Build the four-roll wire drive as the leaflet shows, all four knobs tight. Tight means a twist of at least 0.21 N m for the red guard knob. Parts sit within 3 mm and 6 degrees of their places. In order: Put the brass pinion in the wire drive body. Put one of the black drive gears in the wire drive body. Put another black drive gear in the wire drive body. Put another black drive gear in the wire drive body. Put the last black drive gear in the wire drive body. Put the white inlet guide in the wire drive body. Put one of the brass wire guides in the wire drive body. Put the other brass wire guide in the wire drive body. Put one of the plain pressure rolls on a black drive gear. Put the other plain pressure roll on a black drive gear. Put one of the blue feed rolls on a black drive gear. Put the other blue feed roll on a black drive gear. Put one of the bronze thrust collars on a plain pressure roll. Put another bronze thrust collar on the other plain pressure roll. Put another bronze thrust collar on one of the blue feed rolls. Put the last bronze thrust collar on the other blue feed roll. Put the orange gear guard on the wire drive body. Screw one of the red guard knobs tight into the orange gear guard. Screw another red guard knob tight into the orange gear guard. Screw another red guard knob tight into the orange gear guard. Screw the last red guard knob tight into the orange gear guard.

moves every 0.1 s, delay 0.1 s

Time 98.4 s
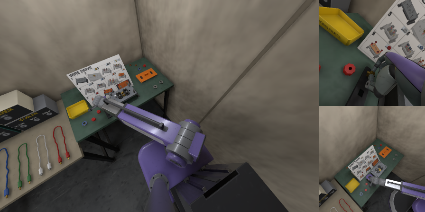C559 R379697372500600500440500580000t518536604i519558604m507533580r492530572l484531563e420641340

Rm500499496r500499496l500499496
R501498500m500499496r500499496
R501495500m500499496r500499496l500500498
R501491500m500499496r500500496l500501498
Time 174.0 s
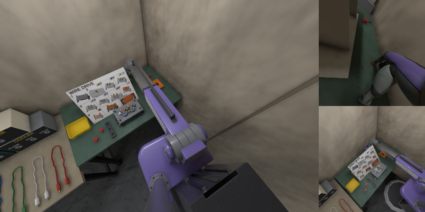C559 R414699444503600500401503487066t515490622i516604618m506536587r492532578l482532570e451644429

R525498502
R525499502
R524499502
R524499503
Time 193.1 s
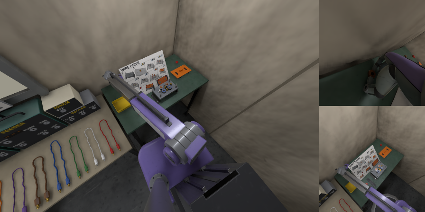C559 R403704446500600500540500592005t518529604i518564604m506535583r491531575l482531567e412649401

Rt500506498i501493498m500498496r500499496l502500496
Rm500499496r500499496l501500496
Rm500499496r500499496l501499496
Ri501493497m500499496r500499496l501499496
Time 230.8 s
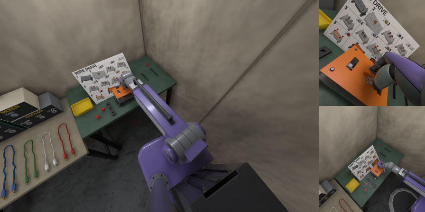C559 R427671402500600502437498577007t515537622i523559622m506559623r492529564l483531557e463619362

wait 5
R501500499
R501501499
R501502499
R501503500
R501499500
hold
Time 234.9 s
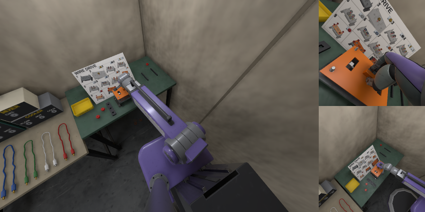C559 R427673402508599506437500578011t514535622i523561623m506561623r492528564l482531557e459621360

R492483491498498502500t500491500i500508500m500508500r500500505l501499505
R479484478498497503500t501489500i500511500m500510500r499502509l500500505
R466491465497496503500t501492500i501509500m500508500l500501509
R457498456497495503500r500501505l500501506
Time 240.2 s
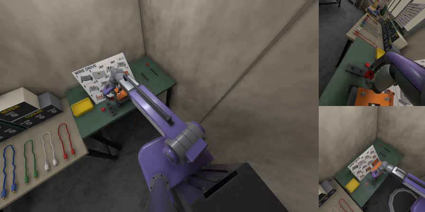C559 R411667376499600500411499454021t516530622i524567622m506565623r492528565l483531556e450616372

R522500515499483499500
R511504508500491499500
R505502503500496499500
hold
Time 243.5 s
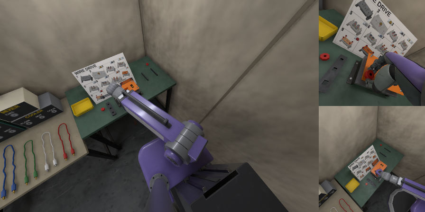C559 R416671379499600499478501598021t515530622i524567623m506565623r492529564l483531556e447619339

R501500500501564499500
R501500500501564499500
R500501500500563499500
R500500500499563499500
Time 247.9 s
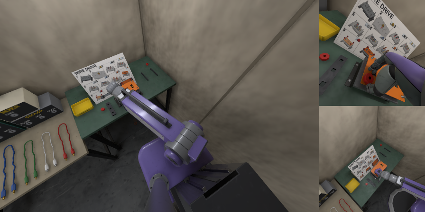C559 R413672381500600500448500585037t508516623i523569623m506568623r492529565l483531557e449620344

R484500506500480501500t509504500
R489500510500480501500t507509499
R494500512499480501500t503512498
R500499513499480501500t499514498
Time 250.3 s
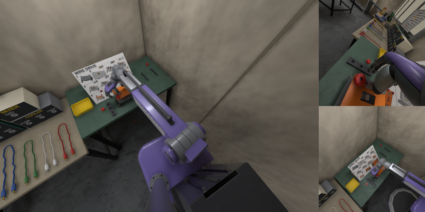C559 R411672382499600500416499446027t513527621i523569623m506568623r492529565l483531557e448621380

R525499493500492500500t501498501i500501500r499501507
R517499493500494500500r499501505l499501509
Rr499500503l499501506
Rt501500500r500501503
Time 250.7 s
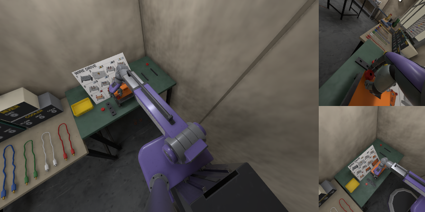C559 R416672380499600500420499440030t514525622i523570623m506570623r492530572l482532565e452621380

R501499500r500501503l500501502
Rr500501503l501501502
R501499500500501499500t500504500i500496500m500497500r500501505l501501505
R501499499t500505500i500494500m500495500
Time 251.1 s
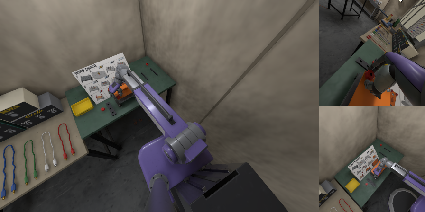C559 R416672380500600500419500441028t515526622i523569623m506569623r492531576l482532568e452620380

R501499499500502499500t500505500i500496500l500500503
R502499500500502500500t500502500i500500499m500501500
R502499500500502500500t501511497i499492499m500494498r500500498l500500499
R502499500500502500500t503522491i498485496m499488495r500499496l501499496
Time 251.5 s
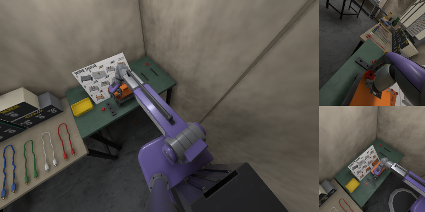C559 R416672380501600499418500443023t515529622i524567623m507568623r492531578l482532570e452620379

R501499500500502500500t504529486i498480495m499482493
R501499500500502500500r500499496l502499496
R502499500500508500500t504529487r500499496l502500496
R502499500500518500500r500499496l501500496
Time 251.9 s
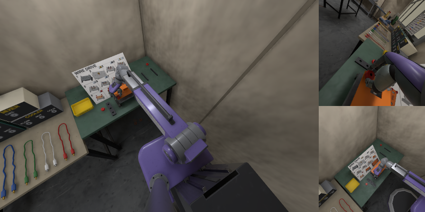C559 R416672380501600499414500449020t515531621i525565623m506567623r492530573l484531564e453620378

R502499500501528500500r500499496l501499496
R502499500501535500500m499483493r500499496l500499496
R502499500501538500500r500499496l500500496
R502499500500539500500t506529486r500499496
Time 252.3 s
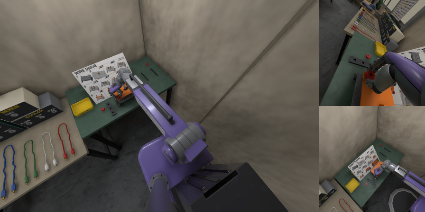C559 R416672380501600499401501486020t513531621i525564623m506567623r492529569l484531559e458620368

R502499500501540500500t507529487r500499496
R501499500501540500500
R501499500501539500500t510528487i495483495r500500497l500500499
R501499500501539500500
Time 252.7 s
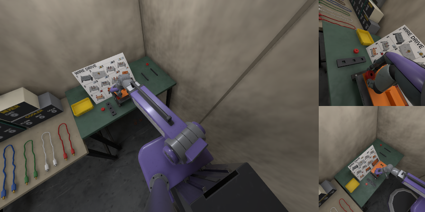C559 R416672379501600499407501537019t509532621i526563623m506567623r492528566l483531557e460620355

R501499501501539500500t513528487i495483495
R502499501501539500500
R502498502501535499500t517528487r500501498
R502498500501525499500
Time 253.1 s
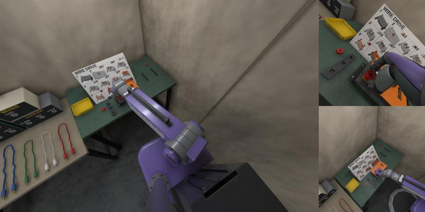C559 R416672379500600499436501577018t507532620i525564623m507566623r492528565l483531556e456620344

R501498499501518499500t519526488m499485494
R501498499500515500500i496483495m499486494
R501498499500514500500t520524489m499488495
R501498498500514499500t520523490i495484495m499490495
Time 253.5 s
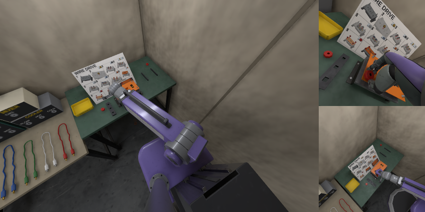C559 R416672380500600500455500590016t507533620i526564623m506563622r492529564l483531556e452620341

R500499498500519499500m500491496
R500499498500528499500t519521491i495483495
R500498499500531500500t520522491
R500498498500526500500t521523490i495481494
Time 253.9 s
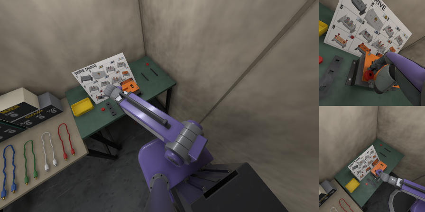C559 R417672380500600500483500599014t506534620i524565623m506561621r492529564l483531556e445620338

R497498497500518500500
R497498497499514499500t511519493i498487497
R497498497499514499500
R497498497499514500500t512516494m500494498
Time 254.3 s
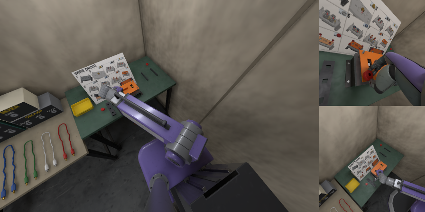C559 R417672380500600500504500600012t503536619i524564623m506561621r492529564l483531556e440620337

R497498498500519500500m500494498
R497499498499528500500t514513495i498488497m499494498
R497499498499535499500t514512496i498489497m499495498
R497498498499539499500t515510497i498490497
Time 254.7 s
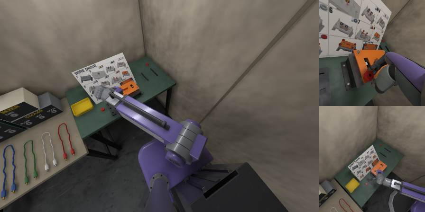C559 R416672380500600500537500593009t499539618i525563623m506561621r492529564l483531556e431620339

R497498498499539499500i497491498
R496498499499539500500t516510498i498488497m500495499
R495498500499539499500
R496499500499539499500t516508499
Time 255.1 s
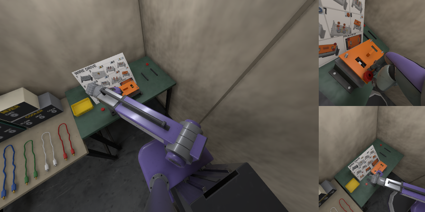C559 R417672380500600501578500562004t500542617i525562623m506560621r492529564l483531556e419621346

R495499501499538499500t516505500i497491498m500495499
R495499501499535500500t516500502i497493498m500497499
R496498501498527500500t516495504i497494499m500499500
Rt516491505i499495499m500501500l501500502
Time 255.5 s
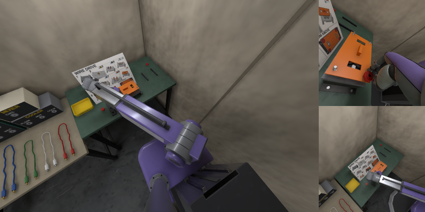C559 R416672379500600501598499522000t500548615i524562623m506560622r492529564l483531556e411621356

Rt515489505r499501501l501500504
R495500503499501500500t514488505i499496499m500502500r499501503l500500505
Rt514487506i499497499r499501504l500500506
Rr500500504l500500506
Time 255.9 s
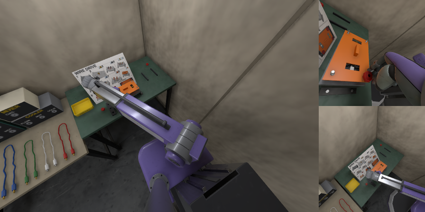C559 R416671380501600500599499517001t502547615i524563623m506562622r492530568l483531560e410620358

Rt510488506r500500503l500500502
Rt509485507i500499500m500503501r500500503l500500502
R497502502t509480507i500506500m500508501r500501503l500502504
R497501502t509476507i500510500m500510501r499502506l500501505
R497501502t510475507i500510500m500508500r500501504l500501504
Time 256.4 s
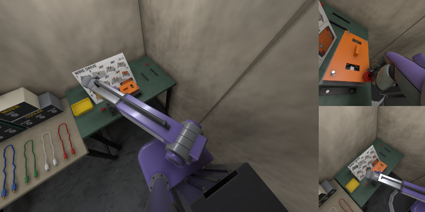C559 R416671379501600500598499517011t502543615i524569624m506569623r492531575l482532566e410620358

Rt512473507r500501503
Rt513476505i500501499l500501502
Rt510490501l500501503
Rt503502500
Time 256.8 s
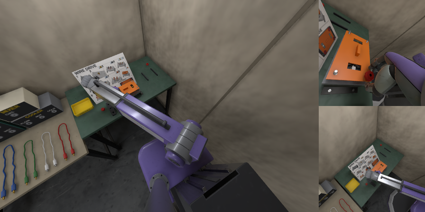C559 R416672380501600500598499517043t517515622i524573623m506573623r492532578l482532569e410620357

Rt499506500
Rt497506500l500500501
hold
R501500500500498501500
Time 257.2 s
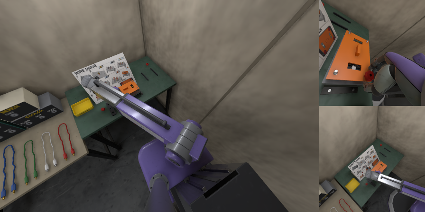C559 R416672380501600500598500517037t515521622i524573623m506573623r492532578l482533570e410620357

R501500500500497501500
R501500499500496500500
R501500499500495500500
R501500499500486500500
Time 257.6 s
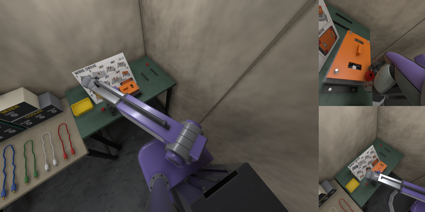C559 R416672379500600499598500521037t515522622i524573623m506573623r492532578l482532571e411620356

R501499500501475501500
R502499499501460501500
R502499499500450500500
R502499499500444500500
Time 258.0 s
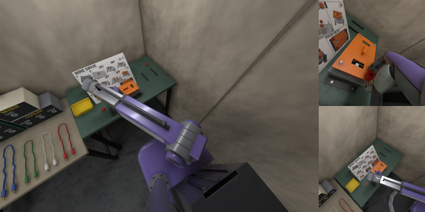C559 R416672380500600500582501557037t515522622i524573623m506573623r492532578l482532571e419620346

R502499499501442500500
R503499499501442501500
R503499499501443501500
R502499499500443501500
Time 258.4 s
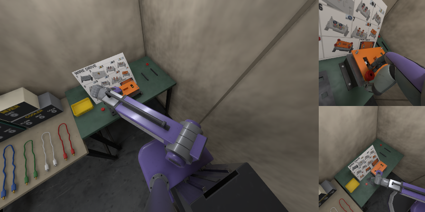C559 R416672379501600499519501598037t515522622i524573623m506573623r492532578l482532571e438620338

R502499500500443501500
R503498501500442502500
R503498501500444502500
R502498502501453502500
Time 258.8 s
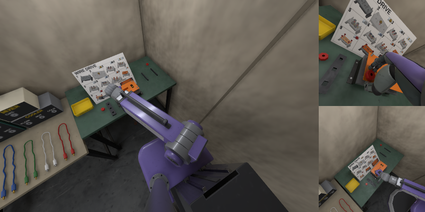C559 R416672379502600499445502584037t515522622i524573623m506573623r492532578l482532571e455620343

R501498502500463502500
R501499501500479502500
hold
R502499500499498501500
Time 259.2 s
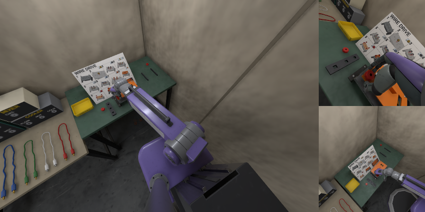C559 R416672379500600501416500554037t515522622i524573623m506573623r492532578l482532571e459620349

hold
R501499500
hold
hold
R501499500501501500500t500502500i500499500m500499500
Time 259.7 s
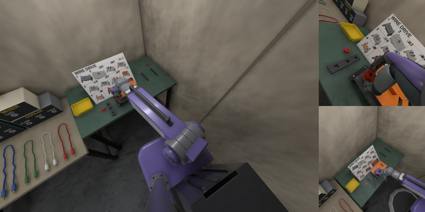C559 R416672379500600500415500553037t515522622i524573623m506573623r492532578l482532571e459620350

R501500500501502500500t500505500i500496500m500495500
R501500500500502500500t500509500i500492500m500492500
R501499500500502500500t500510500i500490500m500490500
R502499500500502500500t500503499i499496500m500499500
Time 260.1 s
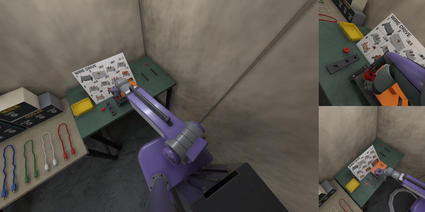C559 R416672379500600500416500555024t515528623i524567623m506567623r492532578l482532571e459620349

R502499500500502500500t501511496i498496499m500496498r500499497l501499498
Rt503523490i498490497m500490495r500499496l501499496
R501499500500503500500t504529486i498485495m500485493r500499496l502499496
R501499500500512500500t504527487r500499496l502500496
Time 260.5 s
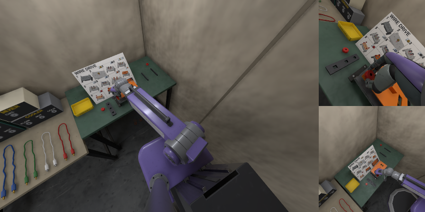C559 R416672379500600500417500556021t515531621i524567623m506566622r492531575l482531568e459620349

R501498500500522500500t504529487i498483495m499484494r500499496l502500496
R501498500500530500500r500499496l501499496
R501498500500534500500t507529487i497484496r500499496l501499496
R501498500501537500500t510529487r500499496l500499496
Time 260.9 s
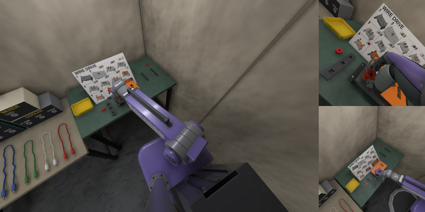C559 R416672379500600500438500578019t510531621i525565622m506566623r492530571l483531562e454620343

R501498500501538500500t513529487i496487496r500499496
R502498500500537500500t516529487m499482492r500499496l500500498
R501499500500494500500t518528487i496486496r500500496l501501498
R501499500
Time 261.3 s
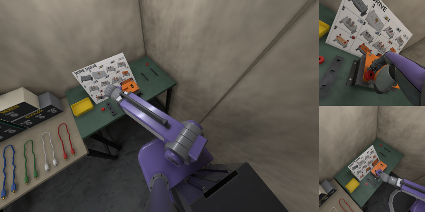C559 R416672379500600500479500598017t505533620i525565622m505565623r492529567l483530558e448620339

Rt520529486m500485493r500500497l500501499
Rt517528487i496482495r500500497
hold
Rt514522491i497486496m501490496
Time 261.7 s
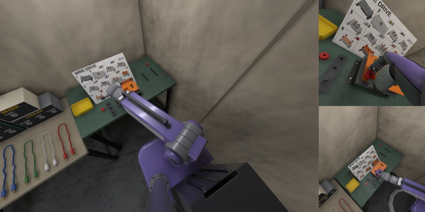C559 R416672379500600500459500591018t508532621i525566623m505564622r492529564l483531556e451620340

Rt505508498i499496499m500497499r500500501
R500498500t500500499i500501500m500501500
R500497499t500499500
R500497500i499501500m500501500
Rt502500500i500501500
Rt502498500i500503500m500502500
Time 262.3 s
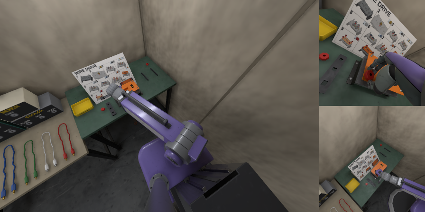C559 R416672379500600500459500591023t507529621i525568623m504566623r492529565l483531557e451620340

Rt504493500i500507500m501507500r500500503l500500502
Rt506491500i499507500m501510500r499501507l500499506
Rt506494501i499503500m502507500r499501505l500500510
Rt504498501i499500500m501501500r499501505l500500506
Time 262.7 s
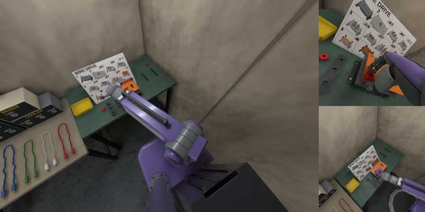C559 R416672379500600500459500591039t513521621i525575623m505576623r492529571l483530562e451620340

R498494499500499500500r500501503
R493486497500496500500r500501503l500501502
R480490492500488500500r500501503l500501502
R462509485500478501500r500501503l500501502
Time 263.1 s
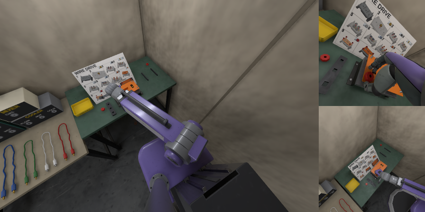C559 R414669379500600500456500590038t515521622i524574623m506574623r492531575l482531566e449617340

R447527480500470501500r500501503l500501505
R440537478499467501500
R442538479499467501500
R446536480500470501500
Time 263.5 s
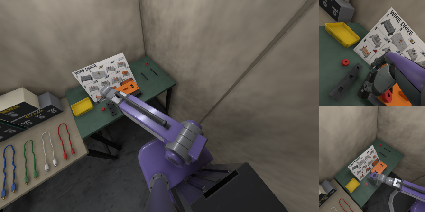C559 R391681370501600500422501562038t515521622i524574623m506574623r492532579l482532570e436627342

R457531484500476501500
R471525489500483501500
R486517494499491501500
R495509497499496501500
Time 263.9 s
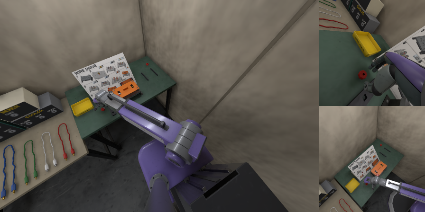C559 R378691366501600501409500542038t515521622i524574623m506574623r492532579l482532570e426636344

hold
hold
hold
R501506499
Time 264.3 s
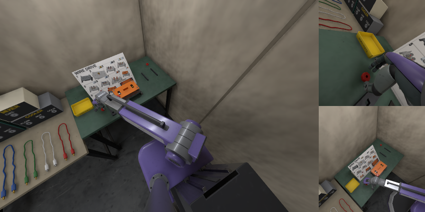C559 R377692365500600500408500540038t515521622i524574623m506574623r492532579l482532570e425637344

R501512499
R500515499500499501500
R501512500
R501507500
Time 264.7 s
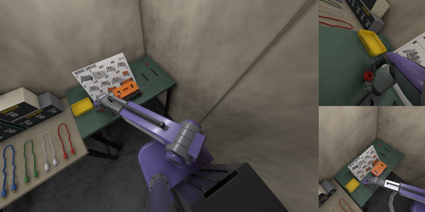C559 R377698365499600500408500539038t515521622i524574623m506574623r492532579l482532570e426641344

hold
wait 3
Rt500502500i500498500m500499500
Rt500505500i500495500m500496500
Rt500505500i500495500m500496500
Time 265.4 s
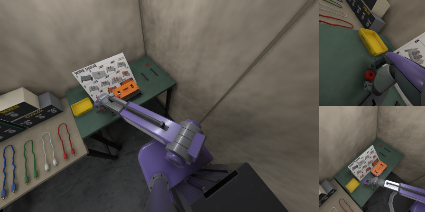C559 R377698365499600500408499539034t515523622i524572623m506573623r492532579l482532570e426642344

Rt500505500i500495500m500496500
Rt500504500i500495500m500496500
Rt500504500i500495500m500496500
Rt500502500i500494500m500496500
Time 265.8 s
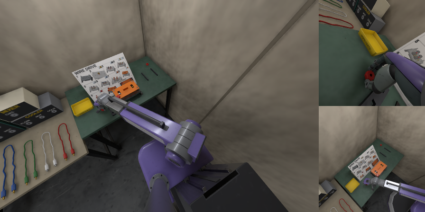C559 R377698365499600500408499539024t515528622i524566623m506568623r492532579l482532570e426642344

Rt500504498i499498499m500499499r500499499
Rt501512496i499495499m500496498r500499496l500500498
Rt502519493i498493498m500493497l501499496
Ri499491498m500492497r500499496
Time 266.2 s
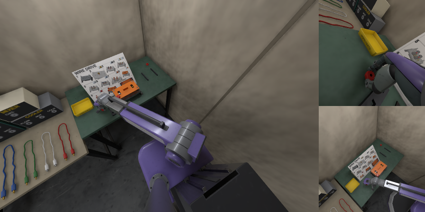C559 R377698365499600500408499539022t515530621i524565623m506567622r492531576l482532568e426642344

Ri498490497m500491497r500499496l502499496
Rr500499496l502500496
Rr500499496l501500496
Rr500499496l501499496
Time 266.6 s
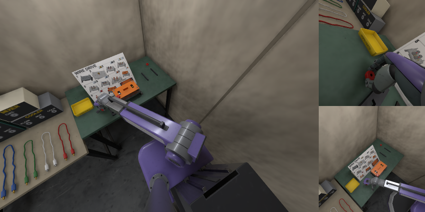C559 R377698365499600500408499539021t515530621i523565623m506567622r492530572l484531563e426642344

Rr500499496l500499496
R501494500r500499496
R501485500501500499500r500499496l500500498
R506473506501495499500t501517495i499491498r500499496
